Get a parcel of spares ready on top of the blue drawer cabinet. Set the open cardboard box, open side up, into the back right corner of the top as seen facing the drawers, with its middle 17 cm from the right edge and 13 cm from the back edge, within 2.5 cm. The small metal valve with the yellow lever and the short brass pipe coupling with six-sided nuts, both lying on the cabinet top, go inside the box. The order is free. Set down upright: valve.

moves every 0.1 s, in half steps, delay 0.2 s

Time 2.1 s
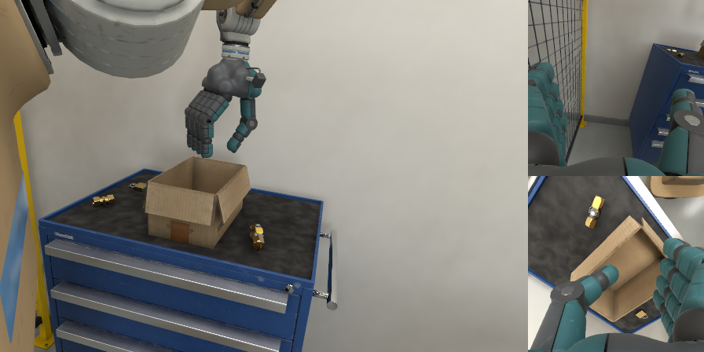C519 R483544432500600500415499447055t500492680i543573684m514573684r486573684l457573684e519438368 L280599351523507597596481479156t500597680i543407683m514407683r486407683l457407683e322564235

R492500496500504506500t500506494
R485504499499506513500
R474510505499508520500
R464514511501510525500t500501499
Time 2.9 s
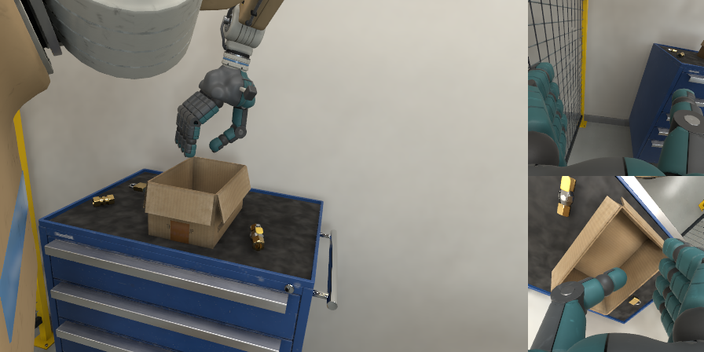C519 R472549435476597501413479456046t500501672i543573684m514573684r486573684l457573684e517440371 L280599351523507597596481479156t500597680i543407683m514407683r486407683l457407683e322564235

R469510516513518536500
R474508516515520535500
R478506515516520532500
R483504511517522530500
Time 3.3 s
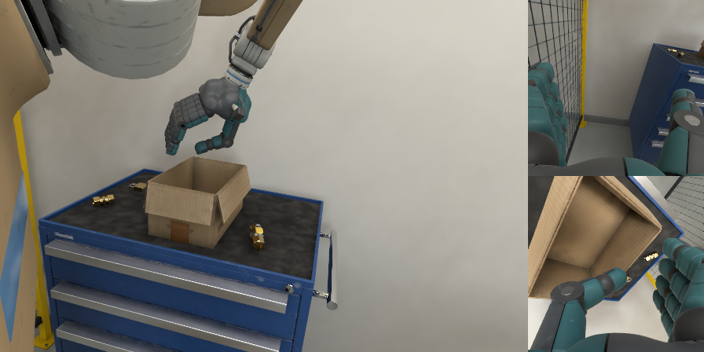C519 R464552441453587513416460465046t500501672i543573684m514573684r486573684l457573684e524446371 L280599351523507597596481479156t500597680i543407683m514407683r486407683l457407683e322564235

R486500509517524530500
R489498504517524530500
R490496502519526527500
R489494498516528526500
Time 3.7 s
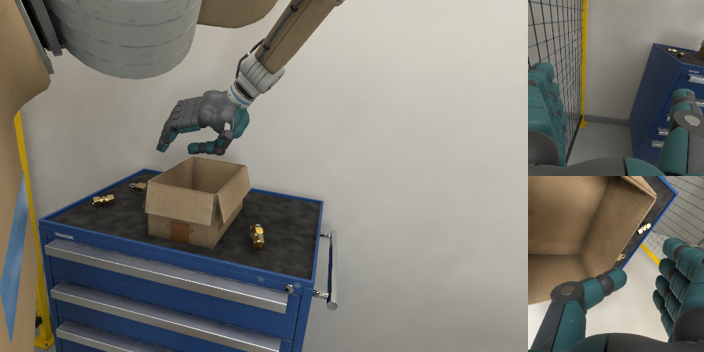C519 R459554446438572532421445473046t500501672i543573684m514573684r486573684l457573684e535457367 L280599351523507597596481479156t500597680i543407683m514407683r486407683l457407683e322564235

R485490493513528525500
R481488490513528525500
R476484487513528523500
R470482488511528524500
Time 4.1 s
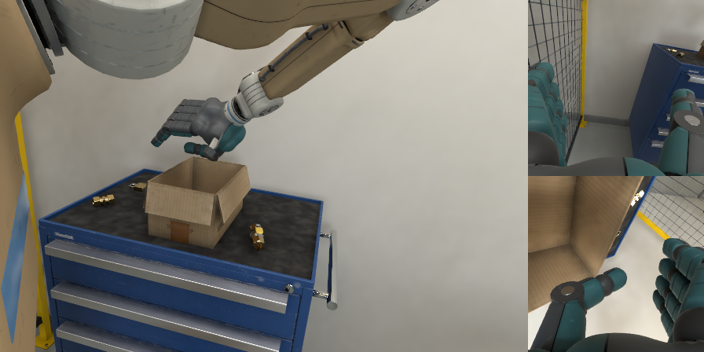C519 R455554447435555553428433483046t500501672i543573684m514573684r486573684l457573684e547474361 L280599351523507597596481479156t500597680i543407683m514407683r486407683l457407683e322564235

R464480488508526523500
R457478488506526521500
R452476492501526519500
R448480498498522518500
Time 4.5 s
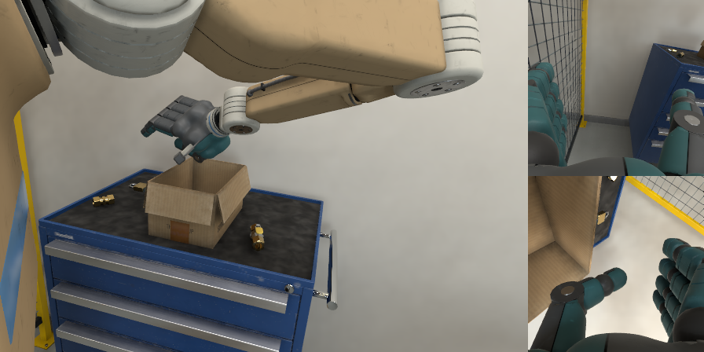C519 R448550447441540570438422492046t500501672i543573684m514573684r486573684l457573684e552504354 L280599351523507597596481479156t500597680i543407683m514407683r486407683l457407683e322564235

R444484504494522517500
R440492509487522516500
R436504513481518511500
R438520516475514507500
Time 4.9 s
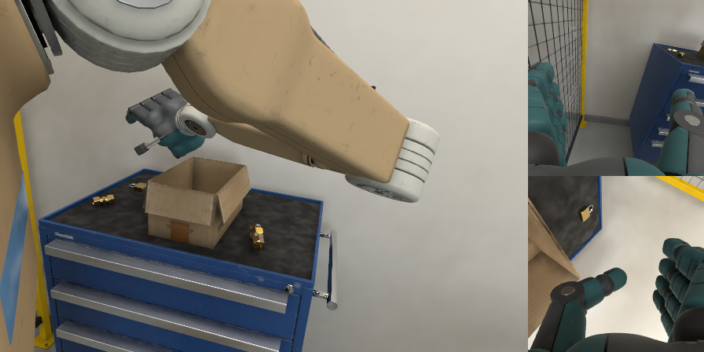C519 R436547448449536578449414506046t500501672i543573684m514573684r486573684l457573684e537539354 L280599351523507597596481479156t500597680i543407683m514407683r486407683l457407683e322564235

R440532516472512504500
R444542514468510501500
R446552509465506498500
R449558506464504494500
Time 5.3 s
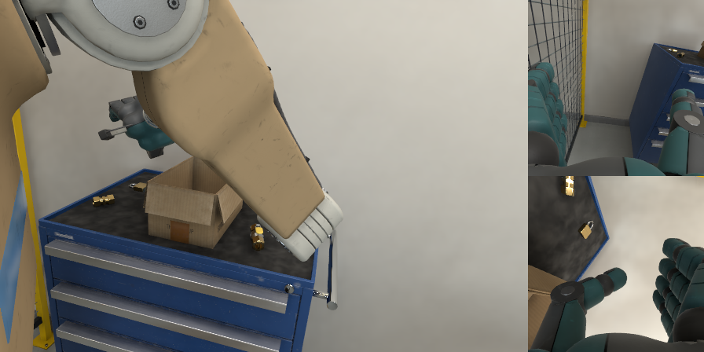C519 R422553453456549575455416529046t500501672i543573684m514573684r486573684l457573684e509559360 L280599351523507597596481479156t500597680i543407683m514407683r486407683l457407683e322564235

R454562502463502492500
R459564498463502492500
R468562493465502492500
R474562488464500490500
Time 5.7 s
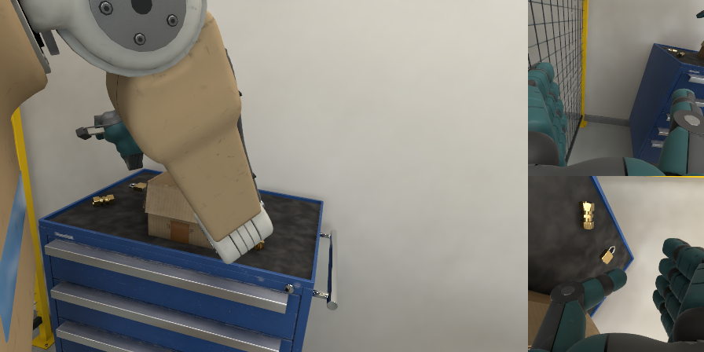C519 R410567454461570559452429552046t500501672i543573684m514573684r486573684l457573684e488562366 L280599351523507597596481479156t500597680i543407683m514407683r486407683l457407683e322564235

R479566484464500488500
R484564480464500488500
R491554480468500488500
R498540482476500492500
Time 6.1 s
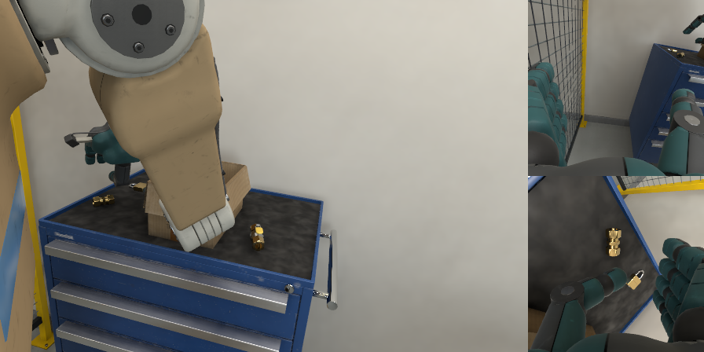C519 R404583452468587537447451569046t500501672i543573684m514573684r486573684l457573684e475561371 L280599351523507597596481479156t500597680i543407683m514407683r486407683l457407683e322564235

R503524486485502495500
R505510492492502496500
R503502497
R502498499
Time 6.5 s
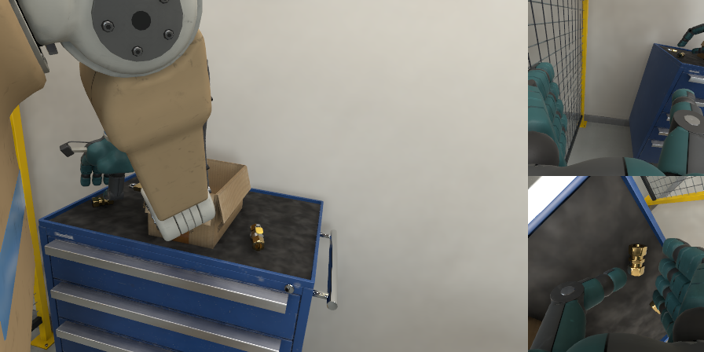C519 R402592448474594522444466576046t500501672i543573684m514573684r486573684l457573684e470559372 L280599351523507597596481479156t500597680i543407683m514407683r486407683l457407683e322564235

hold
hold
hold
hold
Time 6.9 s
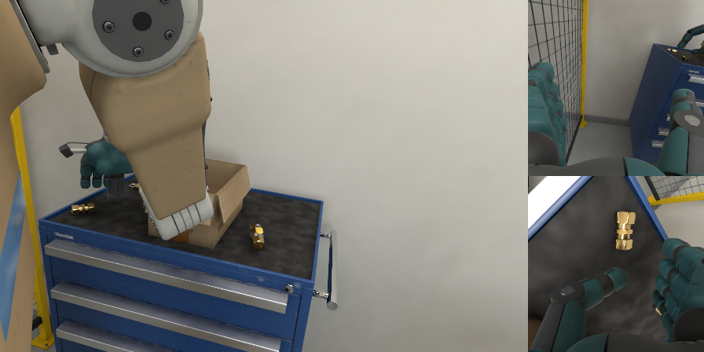C519 R402592448474594522444467576046t500501672i543573684m514573684r486573684l457573684e470559372 L280599351523507597596481479156t500597680i543407683m514407683r486407683l457407683e322564235

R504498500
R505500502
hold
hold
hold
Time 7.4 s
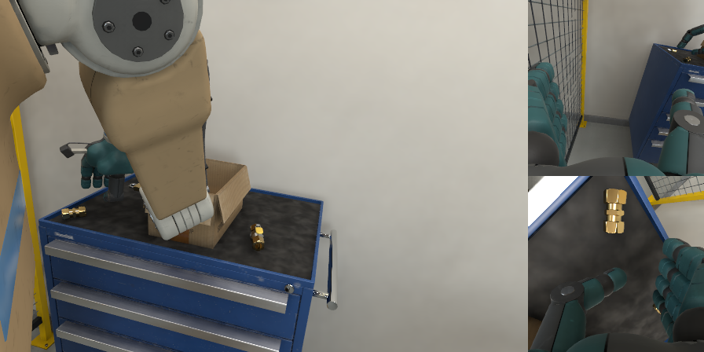C519 R403592448474594522444467576046t500501672i543573684m514573684r486573684l457573684e470559372 L280599351523507597596481479156t500597680i543407683m514407683r486407683l457407683e322564235

R499488492
R493480481
R482478464
R475482450
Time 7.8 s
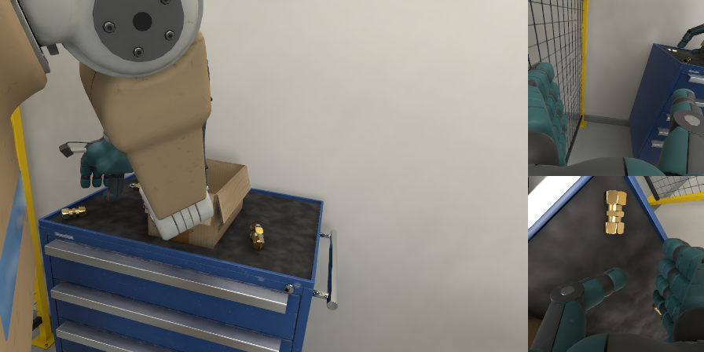C519 R402590447474594522444467576046t500501672i543573684m514573684r486573684l457573684e470560372 L280599351523507597596481479156t500597680i543407683m514407683r486407683l457407683e322564235

R469488439498502501500
R466494436
R474498446499502498500
R481496460
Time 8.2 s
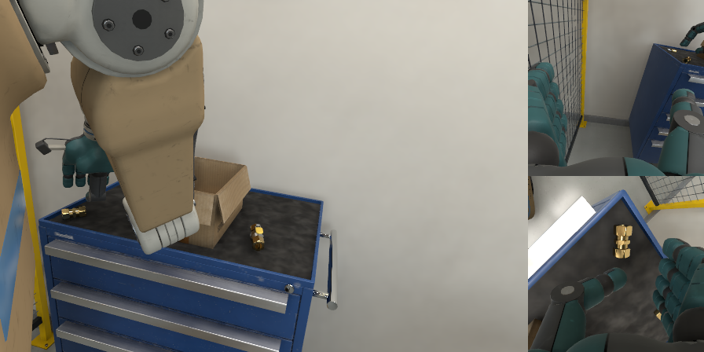C519 R395588434473594522446467577046t500501672i543573684m514573684r486573684l457573684e463565364 L280599351523507597596481479156t500597680i543407683m514407683r486407683l457407683e322564235

R491498480
hold
R504498500
hold
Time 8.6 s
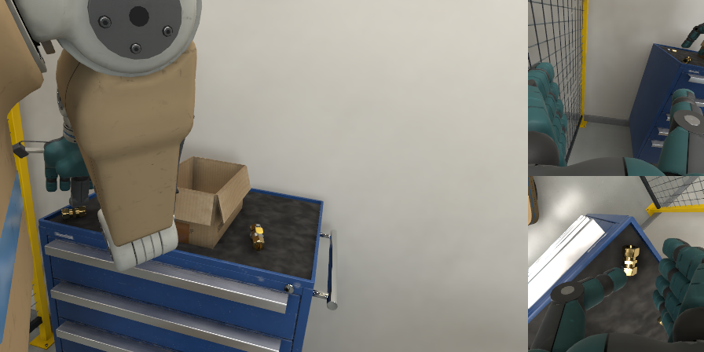C519 R392588429475594522446467577046t500501672i543573684m514573684r486573684l457573684e459567360 L279599351523507597596481479156t500597680i543407683m514407683r486407683l457407683e322564235

hold
R502502499
R502506499
R503508501
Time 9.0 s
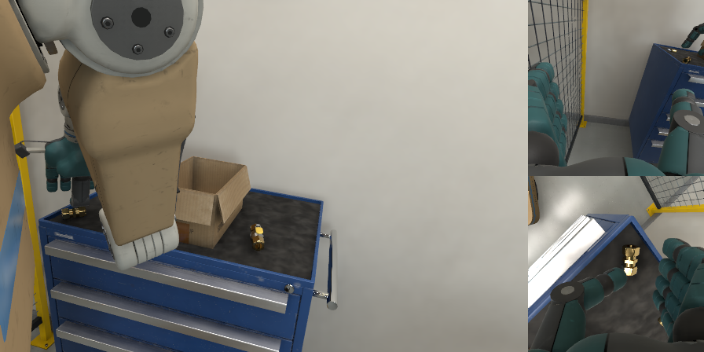C519 R392588429474594522446467577046t500501672i543573684m514573684r486573684l457573684e459567360 L280599351523507597596481479156t500597680i543407683m514407683r486407683l457407683e322564235

R503508501
R503508501
R503506501
R503506501
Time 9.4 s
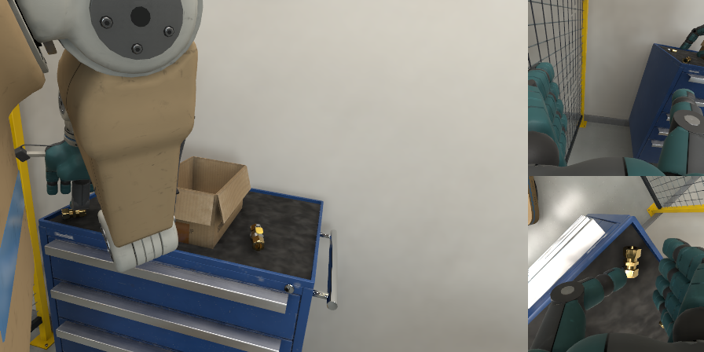C519 R392591430475594522446467577046t500501672i543573684m514573684r486573684l457573684e459567359 L280599351523507597596481479156t500597680i543407683m514407683r486407683l457407683e322564235

R503508501
R503508501
R502506499
R502506499501500502500
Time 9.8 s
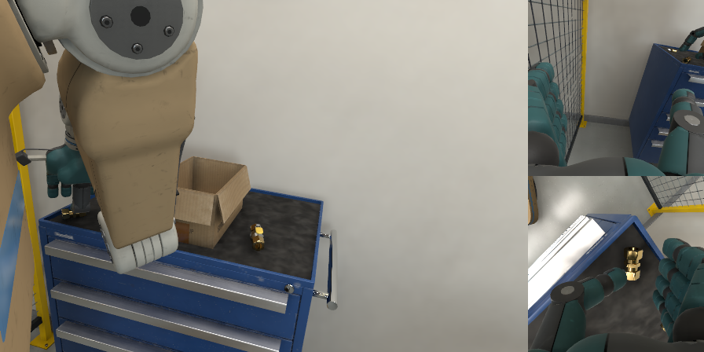C519 R392593430475594522446467577046t500501672i543573684m514573684r486573684l457573684e459567359 L280599351523507597596481479156t500597680i543407683m514407683r486407683l457407683e322564235

R503506501
R503506501
R504508499
R504510499
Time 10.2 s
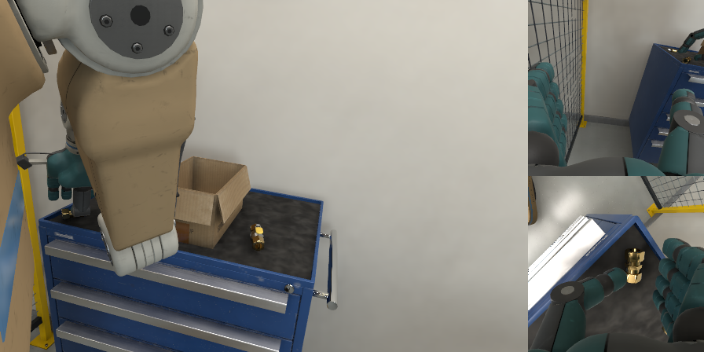C519 R391595430474594522446467577046t500501672i543573684m514573684r486573684l457573684e459568358 L280599351523507597596481479156t500597680i543407683m514407683r486407683l457407683e322564235

R504508499
R504508499
R504508499
R504508499
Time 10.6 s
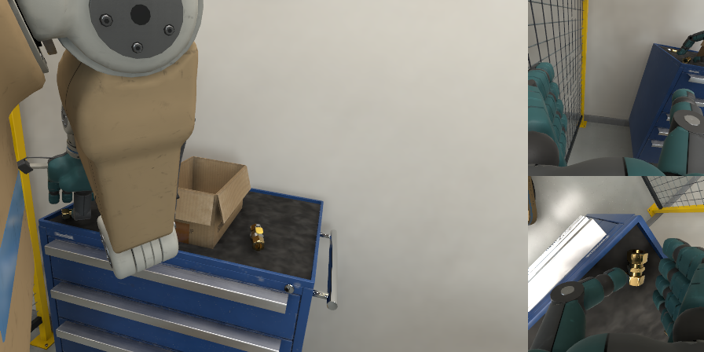C519 R391597430474594522446467577046t500501672i543573684m514573684r486573684l457573684e460569357 L280599351523507597596481479156t500597680i543407683m514407683r486407683l457407683e322564235

R502508499
R501508497
R501508497
R504508499
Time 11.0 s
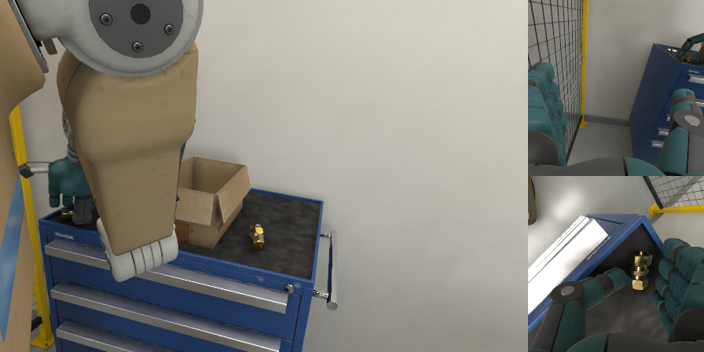C519 R391600430474594522446467577046t500501672i543573684m514573684r486573684l457573684e460569356 L280599351523507597596481479156t500597680i543407683m514407683r486407683l457407683e322564235

R504496499
hold
Rt500498502
Rt500499501
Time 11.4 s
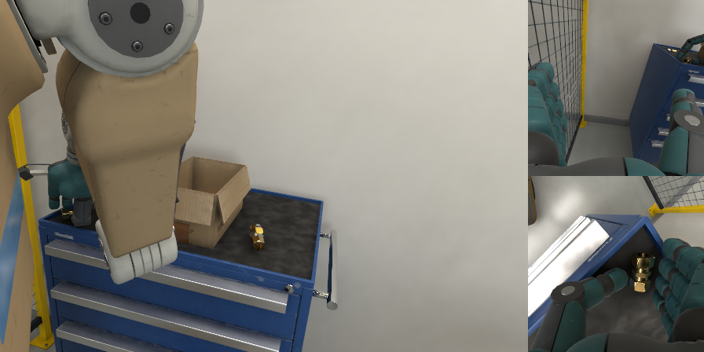C519 R391600430474594522446467577045t500502672i543573684m514573684r486573684l457573684e459569356 L280599351523507597596481479156t500597680i543407683m514407683r486407683l457407683e322564235

hold
hold
Rt500499500
hold
R503496501
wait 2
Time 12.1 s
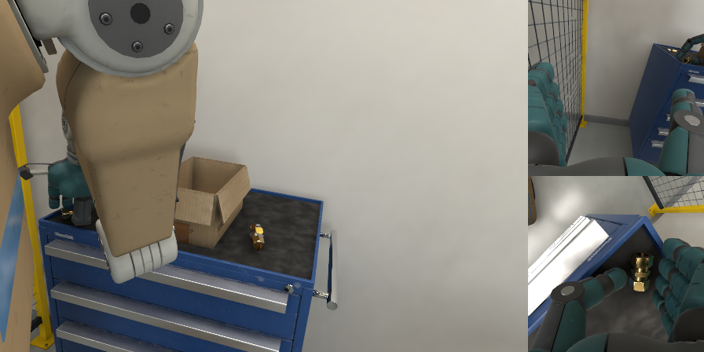C519 R391600430474594522446467577046t500501672i543573684m514573684r486573684l457573684e460569356 L280599351523507597596481479156t500597680i543407683m514407683r486407683l457407683e322564235

R504498499t500501500
Ri500494501m500494501r500494501l500494501
Ri500491501m500491501r500491501l500491501
Ri500491501m500491501r500491501l500491501
Ri500491501m500491501r500491501l500491501
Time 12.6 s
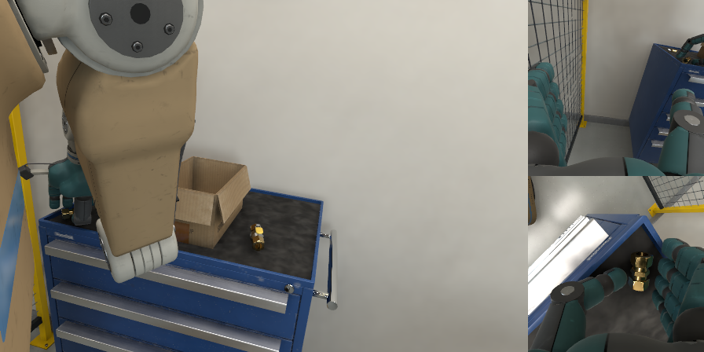C519 R391600430474594522446467577041t500501672i543568684m514568684r486568684l457568684e460569356 L280599351523507597596481479156t500597680i543407683m514407683r486407683l457407683e322564235

Ri500491501m500491501r500491501l500491501
Ri500491500m500491500r500491500l500491500
Ri500491500m500491500r500491500l500491500
Ri500491500m500491500r500491500l500491500
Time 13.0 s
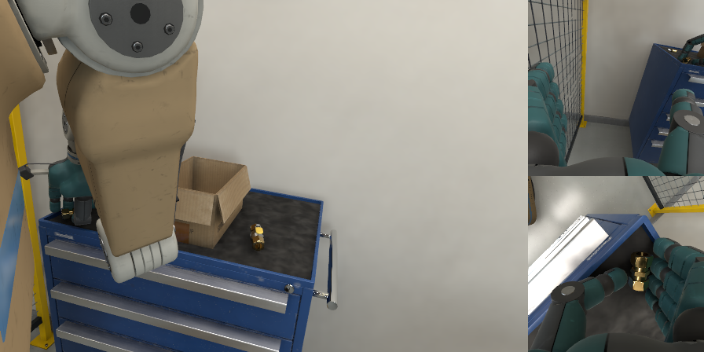C519 R391600430474594522446467577031t500502672i543558685m514558685r486558685l457558685e460569356 L280599351523507597596481479156t500597680i543407683m514407683r486407683l457407683e322564235

Ri500491500m500491500r500491500l500491500
Ri500491500m500491500r500491500l500491500
Ri500491499m500491499r500491499l500491499
Rt500500499i500491499m500491499r500491499l500491499
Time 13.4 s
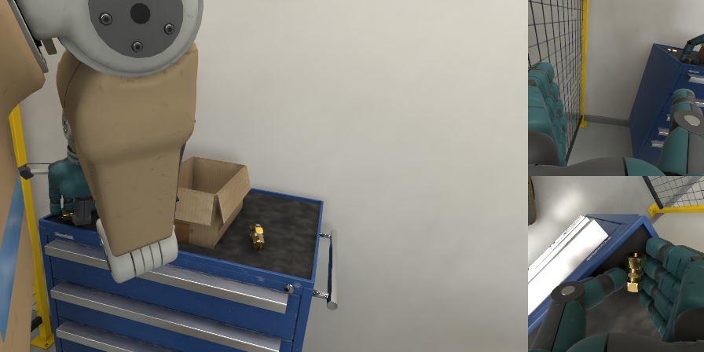C519 R391600430474594522446467577022t500501673i543549685m514549685r486549685l457549685e460569356 L280599351523507597596481479156t500597680i543407683m514407683r486407683l457407683e322564235

Ri500491499m500491499r500491499l500491499
Rt500503498i500491499m500491499r500491499l500491499
Rt500505497i500491499m500491499r500491499l500491499
Rt500508496
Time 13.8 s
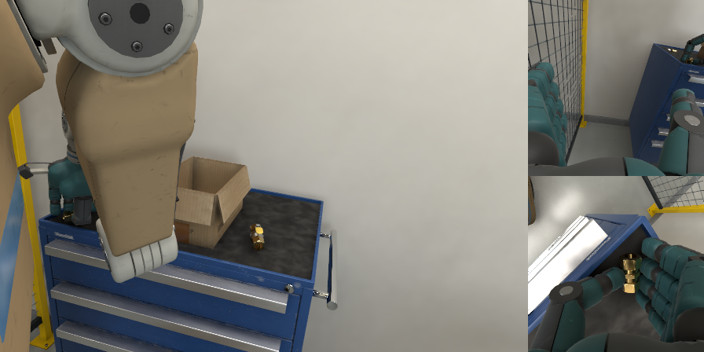C519 R391599431474594523446466577019t500499673i543544685m514544685r486544685l457544685e460569356 L280599351523507597596481479156t500597680i543407683m514407683r486407683l457407683e322564235

Rt500510495i500491499m500491499r500491499l500491499
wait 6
R506494498
R506486498
R507474502498502501500
R510462505501504502500t500503499
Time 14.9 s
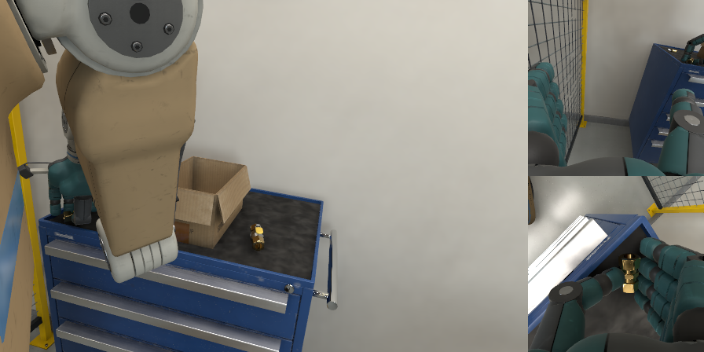C519 R392599430474594522446467577016t500499673i543541685m514541685r486542685l457541685e460569356 L280599351523507597596481479156t500597680i543407683m514407683r486407683l457407683e322564235

R522452513506510504500i500495499m500495499r500496499l500495499
R534446522509516507500t500497502r500497500
R545446528512522508500r500498500
R544456526512520508500
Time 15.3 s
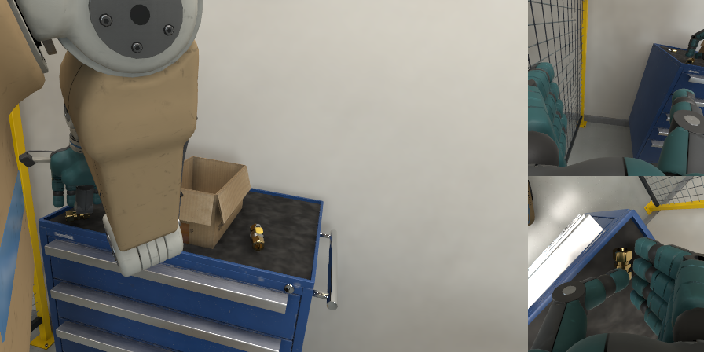C519 R395590433473593527451463579005t500504671i543534684m514534684r486534684l457534684e464568360 L279599351523507597596481479156t500597680i543407683m514407683r486407683l457407683e322564235

R524478514506510504500
hold
hold
hold
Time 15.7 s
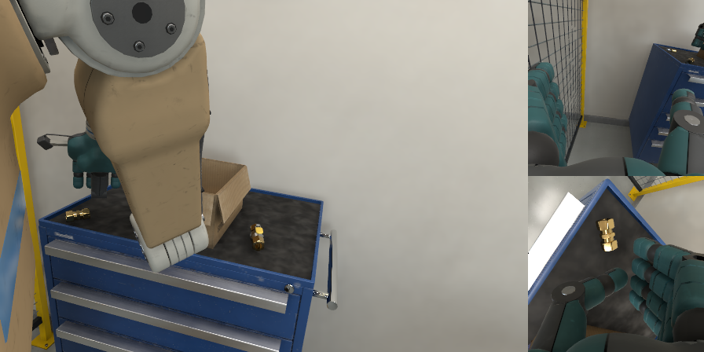C519 R401583437472589535462456581005t500502672i543533683m514533683r486533684l457533683e470567361 L280599351523507597596481479156t500597680i543407683m514407683r486407683l457407683e322564235

hold
Ri500506500m500506500r500506500l500506500
Ri500509501m500509501r500509501l500509501
Ri500509501m500509501r500509501l500509501
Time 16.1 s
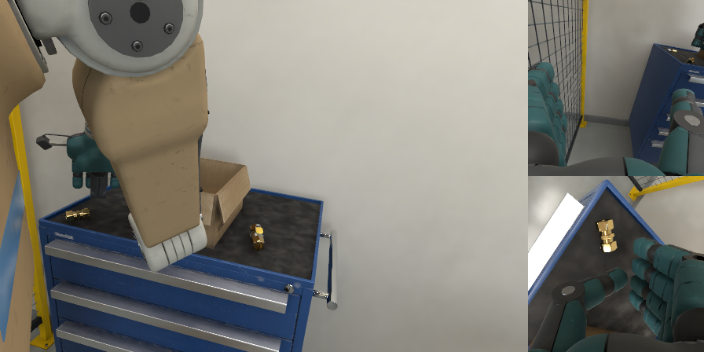C519 R401583437472590535462456582006t500502672i543534684m514534683r486534684l457534683e470567361 L279599351523507597596481479156t500597680i543407683m514407683r486407683l457407683e322564235

Ri500509501m500509501r500509501l500509501
Ri500509501m500509501r500509501l500509501
Ri500509500m500509500r500509500l500509500
Ri500509500m500509500r500509500l500509500
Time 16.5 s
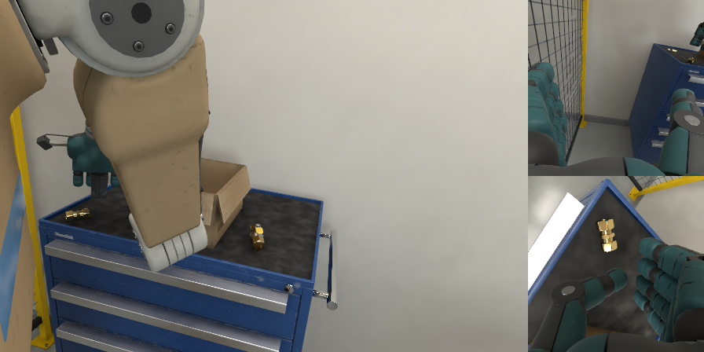C519 R401583437472590535462456581016t500502672i543544685m514544685r486544685l457544685e470567361 L280599351523507597596481479156t500597680i543407683m514407683r486407683l457407683e322564235

Ri500509500m500509500r500509500l500509500
Ri500509500m500509500r500509500l500509500
Ri500509500m500509500r500509500l500509500
Ri500508499m500508499r500508499l500508499
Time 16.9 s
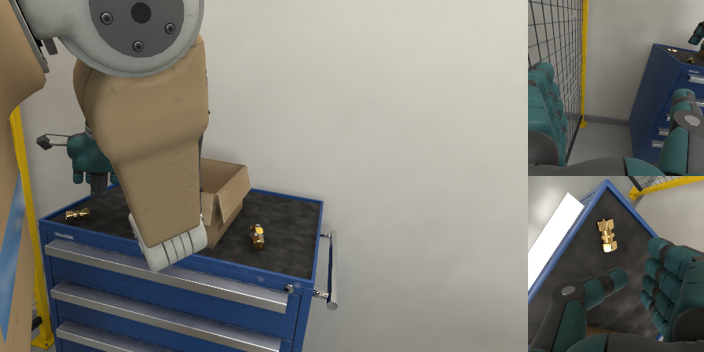C519 R401583437472590535462456581027t500502672i543555685m514555685r486555685l457555685e470567361 L280599351523507597596481479156t500597680i543407683m514407683r486407683l457407683e322564235

Ri500507499m500507499r500507499l500507499
R501498497i500505499m500505499r500505499l500505499
R495502487497496497500
R489508476493490492500
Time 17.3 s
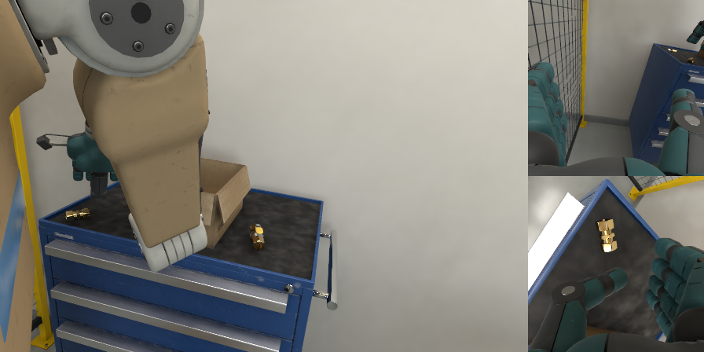C519 R401583437472590535462456581036t500502672i543564684m514564684r486564684l457564684e469567361 L280599351523507597596481479156t500597680i543407683m514407683r486407683l457407683e322564235

R482512468491486488500
R479512465491484486500
R481512466491486488500
R485510471492488490500
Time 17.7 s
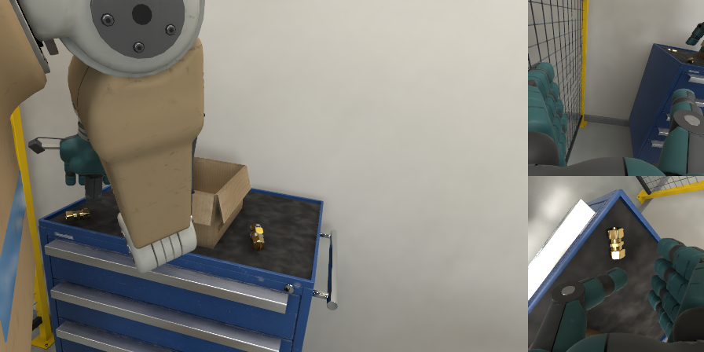C519 R397586432476593528453463580038t500502672i543566684m514566684r486566684l457566684e462567359 L280599351523507597596481479156t500597680i543407683m514407683r486407683l457407683e322564235

R494504483
R500498496499498498500
R504498499
R504498499
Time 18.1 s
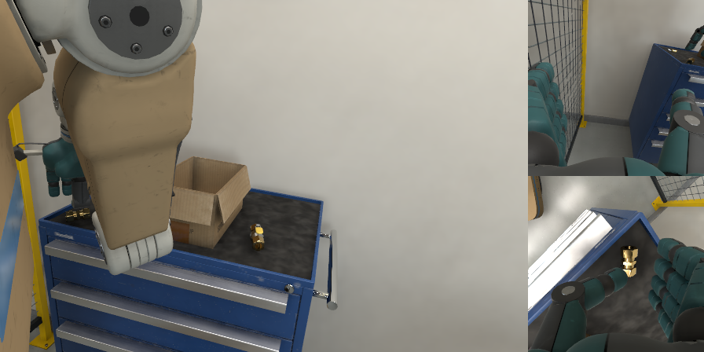C519 R394588427480595523445470578038t500502672i543566684m514566684r486566684l457566684e457568358 L279599351523507597596481479156t500597680i543407683m514407683r486407683l457407683e322564235

hold
R502502499
R503506501500498500500
R503508503498496501500
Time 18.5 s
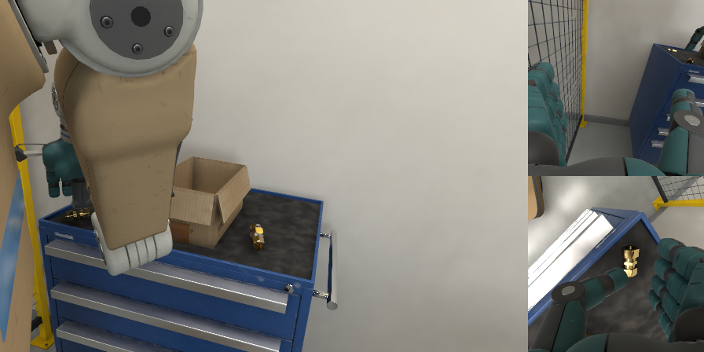C519 R394589427480595523445470578038t500502672i543566684m514566684r486566684l457566684e457568358 L280599351523507597596481479156t500597680i543407683m514407683r486407683l457407683e322564235

R503506503
R503506501501498502500
R503508501
R503508501500498500500
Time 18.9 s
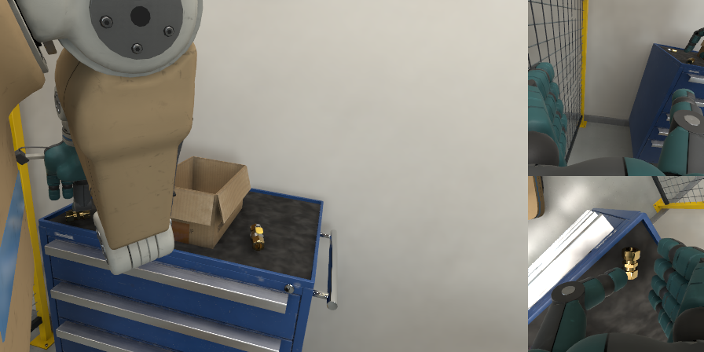C519 R394591427479595522443470577038t500502672i543566684m514566684r486566684l457566684e458568358 L280599351523507597596481479156t500597680i543407683m514407683r486407683l457407683e322564235

R503506501500496500500
R503506501
R503506501500498500500
R503506501500498500500
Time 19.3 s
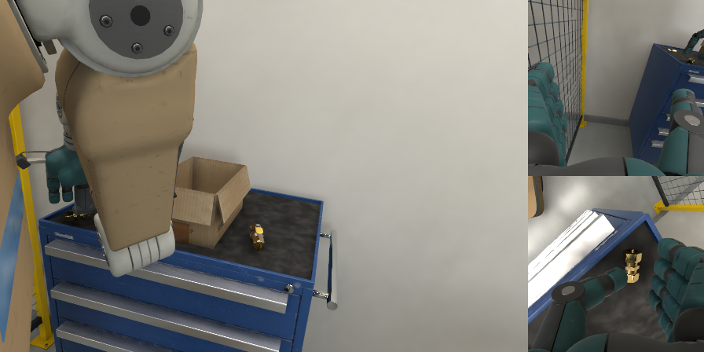C519 R394593428479595521442470576038t500502672i543566684m514566684r486566684l457566684e458568358 L280599351523507597596481479156t500597680i543407683m514407683r486407683l457407683e322564235

R503506501501498502500
R504508500
R504510499
R504510499
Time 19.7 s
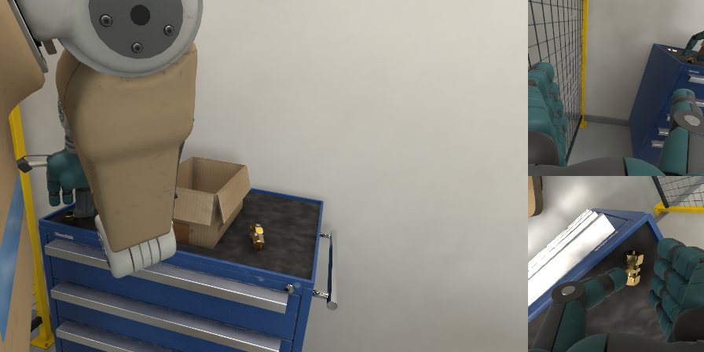C519 R394595428479595521441470575038t500502672i543566684m514566684r486566684l457566684e459568357 L280599351523507597596481479156t500597680i543407683m514407683r486407683l457407683e322564235

R504508499
R504508499
R502508499
R502508499
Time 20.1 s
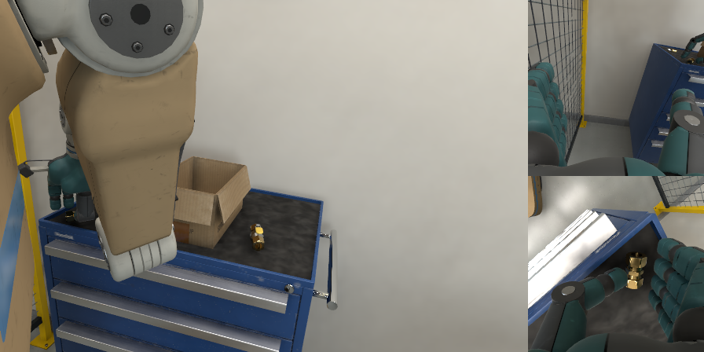C519 R394598428478595521441470575038t500502672i543566684m514566684r486566684l457566684e459569356 L280599351523507597596481479156t500597680i543407683m514407683r486407683l457407683e322564235

R504508499
R504508499
R504508499
R504498499t500499500
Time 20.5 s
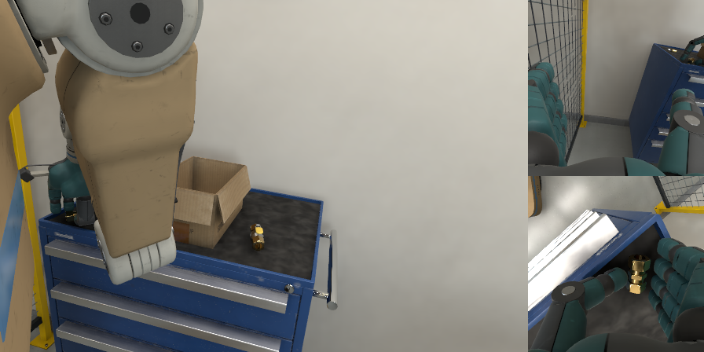C519 R394600428478595521441470575038t500502672i543566684m514566684r486566684l457566684e459570355 L280599351523507597596481479156t500597680i543407683m514407683r486407683l457407683e322564235

Rt500498501
R503496501t500497502
Rt500497501
Rt500497501
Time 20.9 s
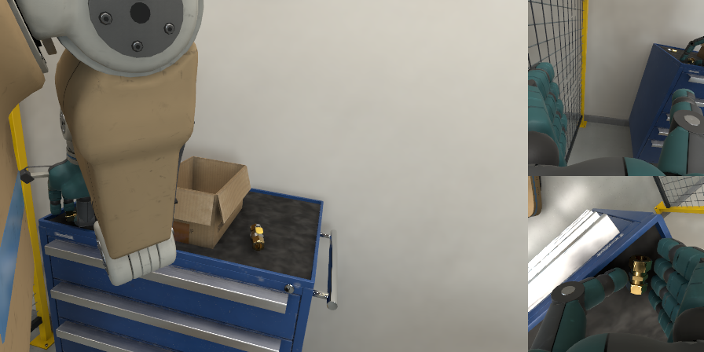C519 R394600428478595521441470575038t500502672i543566684m514566684r486566684l457566684e459570355 L279599351523507597596481479156t500597680i543407683m514407683r486407683l457407683e322564235

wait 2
R501498502
R498498505t500499501
R498498505t500500501
Rt500501501
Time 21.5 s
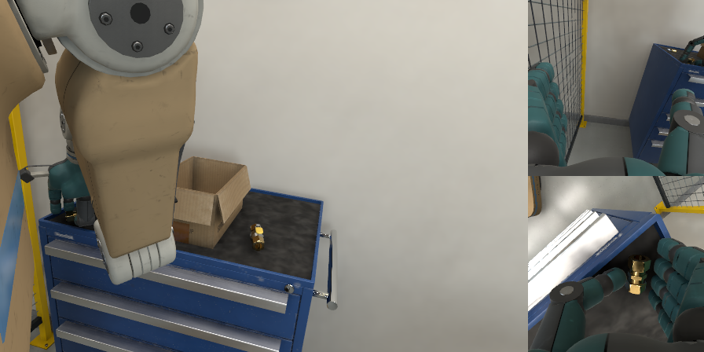C519 R394600429478595521441470575040t500500672i543566684m514566684r486566684l457566684e459569356 L280599351523507597596481479156t500597680i543407683m514407683r486407683l457407683e322564235

Rt500502501
Rt500502500
Rt500500501i500499500m500499500r500499500l500499500
Rt500498501i500491501m500491501r500491501l500491501
Rt500499500
Rt500498498i500491500m500491500r500491500l500491500
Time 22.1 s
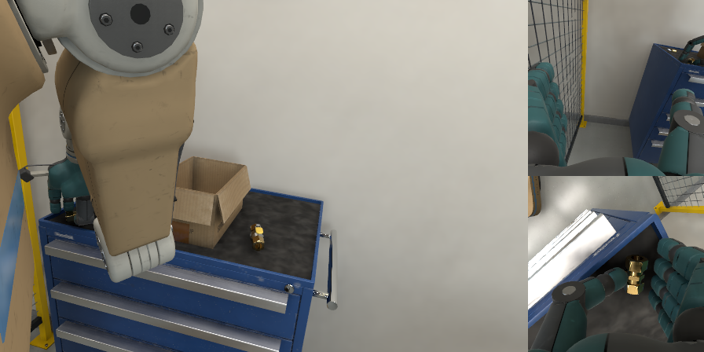C519 R393600429478595521441470575038t500502673i543566684m514566684r486566684l457566684e459569356 L280599351523507597596481479156t500597680i543407683m514407683r486407683l457407683e322564235

R502498499i500491500m500491500r500491500l500491500
Ri500491500m500491500r500491500l500491500
Rt500499500i500491500m500491500r500491500l500491500
Rt500500501i500491500m500491500r500491500l500491500
